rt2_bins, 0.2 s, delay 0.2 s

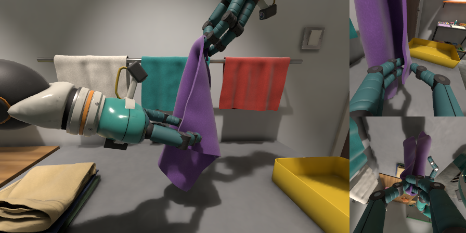R 505 -84 1142, 4 53 -85, -95 -25 -20, 0, tips 0 -5 143, 12 4 144, -12 10 146. L 445 -44 984, 34 -88 -34, -93 -36 0, 8, tips 0 14 145, 12 -12 147, -12 -12 146. Base. Head -3 15. Camera 201 -5 1083, 96 -5 -26, -5 -100 0

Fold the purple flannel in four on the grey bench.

0 128 128 128 128 128 128 255 128 128 128 128 128 128 128 128 128 128 128 128 128 128 128 255 128 125 128 128 131 127 128 130 128 128 128 128 128 128
